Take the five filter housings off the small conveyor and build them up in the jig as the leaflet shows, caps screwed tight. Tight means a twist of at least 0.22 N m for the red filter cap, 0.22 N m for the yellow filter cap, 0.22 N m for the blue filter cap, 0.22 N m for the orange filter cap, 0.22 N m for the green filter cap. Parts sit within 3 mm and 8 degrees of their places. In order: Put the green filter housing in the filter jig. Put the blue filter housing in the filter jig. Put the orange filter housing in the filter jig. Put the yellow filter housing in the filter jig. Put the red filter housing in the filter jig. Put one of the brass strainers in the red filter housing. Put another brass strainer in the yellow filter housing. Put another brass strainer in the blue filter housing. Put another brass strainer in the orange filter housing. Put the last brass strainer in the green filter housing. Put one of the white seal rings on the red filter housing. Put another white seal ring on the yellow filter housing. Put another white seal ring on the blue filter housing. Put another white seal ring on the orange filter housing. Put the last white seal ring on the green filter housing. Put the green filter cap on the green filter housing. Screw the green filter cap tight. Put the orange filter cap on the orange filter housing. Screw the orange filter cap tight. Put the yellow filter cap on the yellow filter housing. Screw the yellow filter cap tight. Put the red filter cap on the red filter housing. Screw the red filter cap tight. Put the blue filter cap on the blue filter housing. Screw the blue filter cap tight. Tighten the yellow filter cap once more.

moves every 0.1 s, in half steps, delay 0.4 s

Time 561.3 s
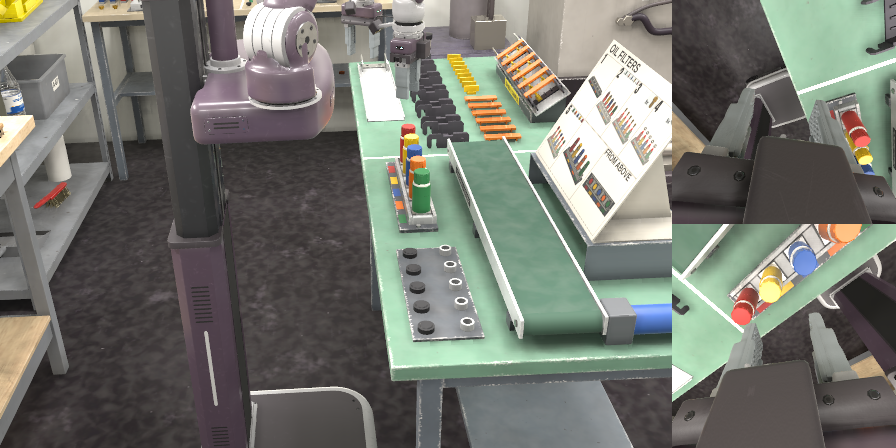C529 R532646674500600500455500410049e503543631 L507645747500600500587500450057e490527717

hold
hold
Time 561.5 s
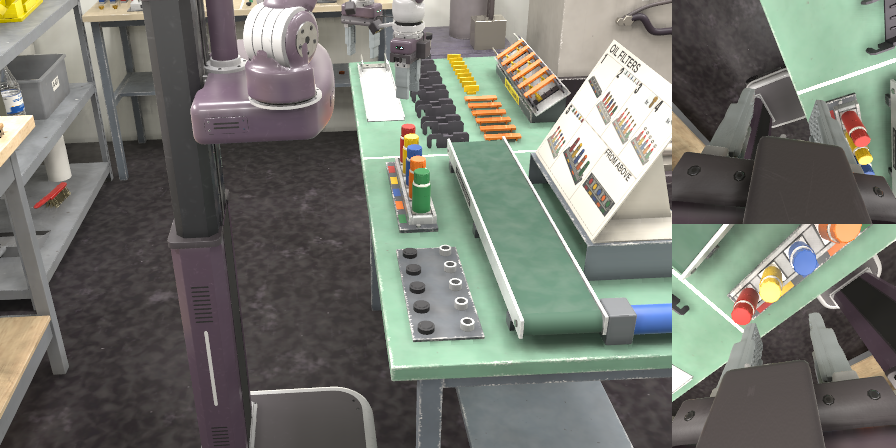C529 R532646674500600500455500410049e503543631 L507645747500600500587500450057e490527717

done
